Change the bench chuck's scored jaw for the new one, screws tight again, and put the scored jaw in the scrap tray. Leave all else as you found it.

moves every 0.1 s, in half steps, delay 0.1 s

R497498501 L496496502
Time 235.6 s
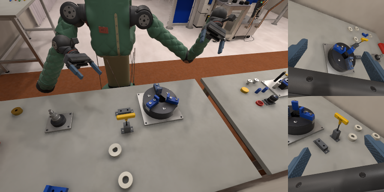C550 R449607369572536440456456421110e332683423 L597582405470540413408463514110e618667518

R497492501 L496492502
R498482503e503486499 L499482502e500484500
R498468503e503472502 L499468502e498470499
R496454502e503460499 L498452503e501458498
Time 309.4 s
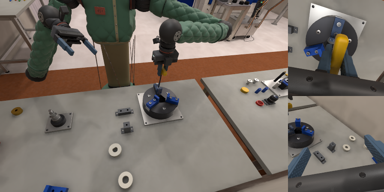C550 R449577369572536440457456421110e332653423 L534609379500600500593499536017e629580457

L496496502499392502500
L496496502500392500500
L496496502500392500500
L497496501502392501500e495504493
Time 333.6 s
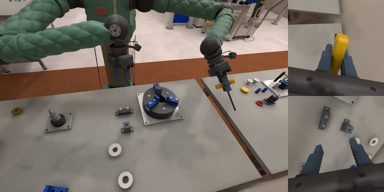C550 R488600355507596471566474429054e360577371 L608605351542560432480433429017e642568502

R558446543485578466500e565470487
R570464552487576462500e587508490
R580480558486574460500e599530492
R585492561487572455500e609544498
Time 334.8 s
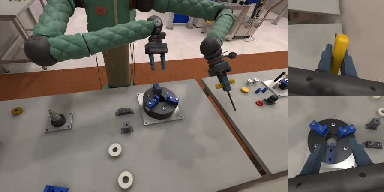C550 R531607383516569430409483462054e406575369 L608605351542560432480433429017e642568502

R512570491496524470500e521470500
R505552487500512484500e513476501
R503528488e511478502 Le500508493
R499512495e511488502
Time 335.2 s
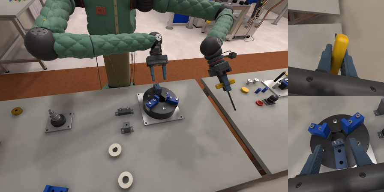C550 R533621381517564425403500478054e411567369 L609605351542560431480433429017e642568502

hold
hold
R498496503500500500500
hold
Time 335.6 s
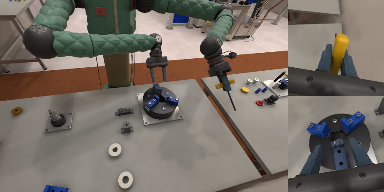C550 R534622380517564425403500477054e411565369 L608605351542560431480433429017e642569502

R498502499
R500510493
R501522487
R503530483
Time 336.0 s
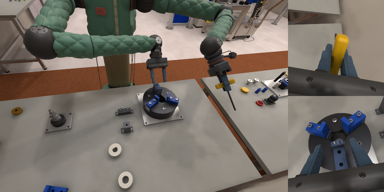C550 R534625379517564425403500478054e411566369 L608605351542560431480433429017e642569502

R504532481
R504532481
R502524485
R501516491
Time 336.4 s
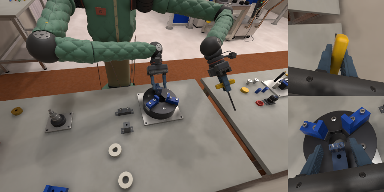C550 R535632375517564425403500478054e411570370 L608605351542560432480433429017e642569502

R498508496
hold
hold
R499496502500502500460
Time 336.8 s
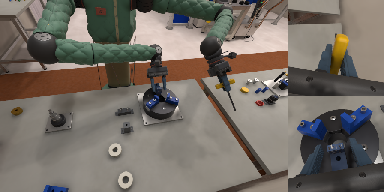C550 R535634374517564425403500477054e411572370 L608605351542560431480433429017e642569502

R499496502500502500460
R499498502498500499460
R499498502498500499490
R497498501500500500490
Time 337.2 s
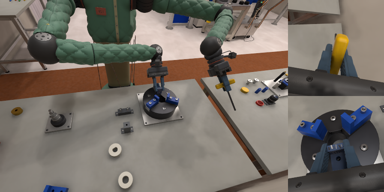C550 R535634374517564425402500478029e411572370 L608605351542560431480433429017e642569502

R497498501500500500490
hold
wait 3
R498488503
R496474502
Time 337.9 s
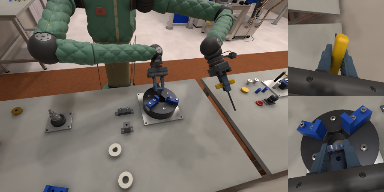C550 R535634374516564425402500478029e411572370 L608605351542560432480433429017e642569502

R492454498e495476497
R481442493e484470495
R459442483500502500500e463472492
R435454472500504500500e445474491
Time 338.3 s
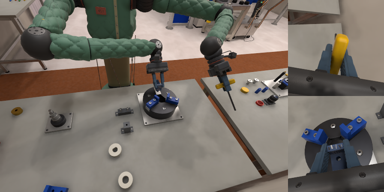C550 R533625372517564425402500478029e409567369 L609605351542560431480433429017e642568502

R418462462500506500500e424480491
R408466456500508500500e412484493
R401468452500508500500e405478496
R400476454500506500500e401484500
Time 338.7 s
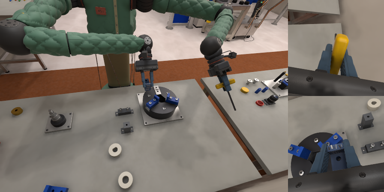C550 R515617363513564424401500483029e392561367 L608605351542560431480433429017e642569502

R400480454500506500500e403490504
R400484454500508500500e403490509
R401490455500508500500e405498512
R401490452500506500500e405498517
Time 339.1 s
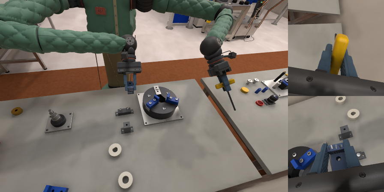C550 R493614353510564424401500488029e369557368 L608605351542560431480433429017e642568502

R398494453500506500500e405496521 Le499508490
R396496452500508500500e410496524
R400500454500508500500e411500527
R400496454500506500500e410498531
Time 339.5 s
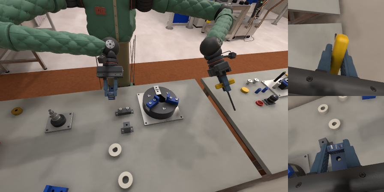C550 R472613342506564424400500493029e347556373 L608605351542560431480433429017e642568502

R397498455499506502500e418502534
R400494454500508500500e424500535
R400496454500506500500e425498538
R400498454500506500500e429504540
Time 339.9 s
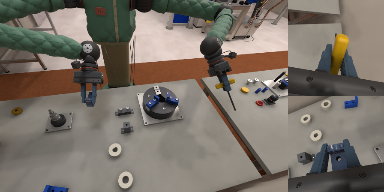C550 R450614332502564424400500498029e327554381 L608605351542560432480433429017e642569502

R398494453500506500500e430500541
R401500455500506500500e438504540 Le498504487
R400494454498506499500e445498540
R399500456500508500500e444506541 Le498514487
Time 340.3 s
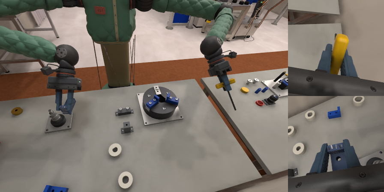C550 R428614321498564423400500502029e310553391 L608605351542560432480433429017e642568502

R398494453500508500500e449502540
R396500452500506500500e451504541
R398494453498506499500e456504540
R400496454500506500500e464504535
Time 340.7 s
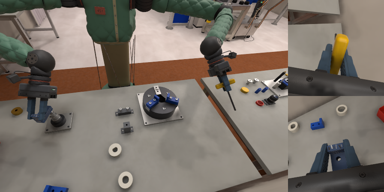C550 R406614311495564424400500507029e297554402 L608605351542560431480433429017e642568502

R398496453500506500500e468502532
R400494454500506500500e471500530
R400500457500508500500e476504525
R400502457500508500500e476510525
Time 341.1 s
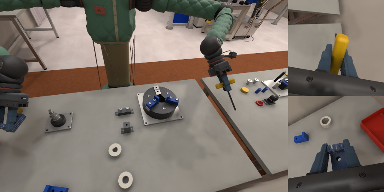C550 R385614300491565424401500512029e287553411 L608605351542560432480433429017e642568502

R398502453498506499500e480508523
R401514455498506499500e486508517
R401524455499508502500e492510509
R403526456499506502500e494514506
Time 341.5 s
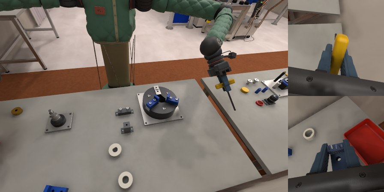C550 R363616289487564424401500517029e282555418 L608605351542560432480433429017e642568502

R405534457500506500500e499518502
R406540460500508500500e501516498
R414546462500506500500e507520492
R423546465498506499500e508518491
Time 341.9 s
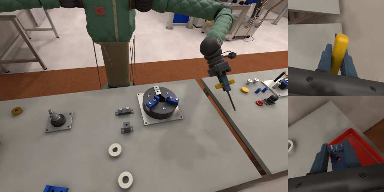C550 R343625280483564425402500522029e280558421 L608605351542560432480433429017e642569502

R441554475
R464554486499502502500
R484540495
R496526500
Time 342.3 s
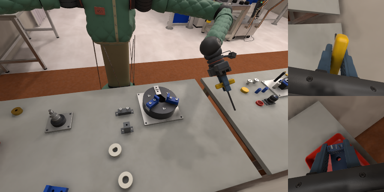C550 R332637274481564425403500524029e280562420 L608605351542560432480433429017e642569502

hold
R500500504
hold
hold
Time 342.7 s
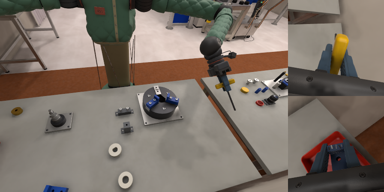C550 R332639274481564425403500524029e280564420 L608605351542560431480433429017e642568502

hold
hold
R502496501
hold
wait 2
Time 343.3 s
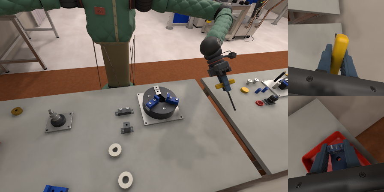C550 R332639274481564425403500524029e281564419 L608605351542560432480433429017e642568502

R502504504501500498500
R507514504
R510532503e521516475
R510544503e521518475 Le497508485
R506542501e520520477
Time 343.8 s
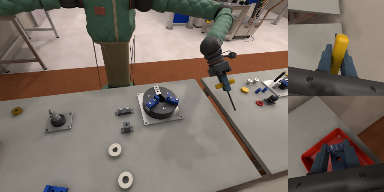C550 R333643274482565426403500524029e282565418 L608605351542560432480433429017e642568502

R501534503e518524480
R499518502e513512485 Le499508490
R499516506
R500506504
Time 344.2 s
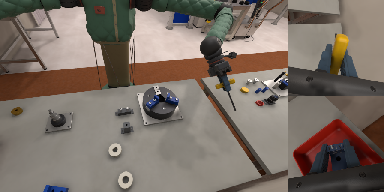C550 R334652274482564426403500524029e283568416 L608604351542560431480433429017e642568502

R499498502
hold
hold
R499498502500500500521
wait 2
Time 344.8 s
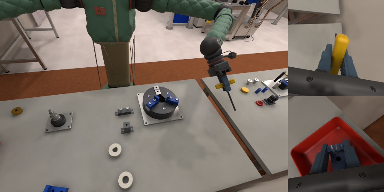C550 R334653275481564426403500524029e283568416 L608605351542560432480433429017e642569502

hold
hold
hold
hold
hold
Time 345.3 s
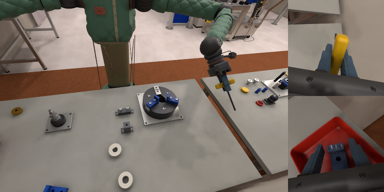C550 R334653274482564426403500524050e283568416 L608605351542560432480433429017e642569502

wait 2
R500488504
R501476505
R502456508
R503440511500502500540
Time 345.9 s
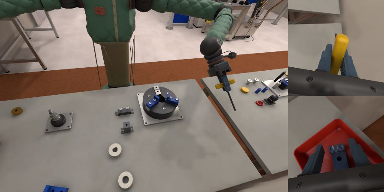C550 R334649275482564426403500524050e283568417 L608605351542560432480433429017e642569502

R514438512500500500500e503480495
R530444508501498498500e511480485
R555464501503498499500e526484467
R576486496504498500500
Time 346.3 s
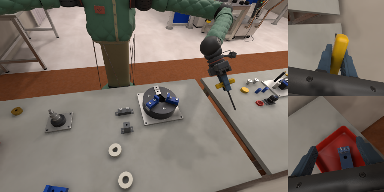C550 R339638277482565426403501524088e281563419 L608604351542560432480433429017e642568502

R596494490505496499500
R603498490505496499500e555500441
R606500492505496499500e562504436
R605498494504496500500e565504438 Le498504487
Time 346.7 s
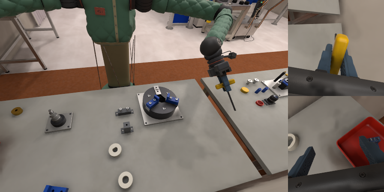C550 R360637274484568428402500521090e289562409 L608605351542560432480433429017e642569502

R605498494505496499500e571506437
R604498491505496499500e572504440
R604502491505494499500e577508438
R604502491505494499500e577510443 Le497512485
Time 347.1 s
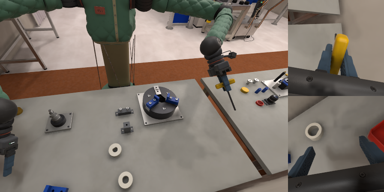C550 R383638272487571431402500518090e302562397 L608605351542560432480433429017e642568502

R605494489505496499500e579506446
R606500492505496499500e588508444
R603502493505496499500e587508449
R604498491505496499500
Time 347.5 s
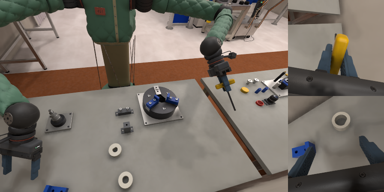C550 R407639270490574433401500515090e317562387 L608605351542560432480433429017e642569502

R596498490504496498500
R584506491504496498500
R561520487503496499500
R537530484e559522478
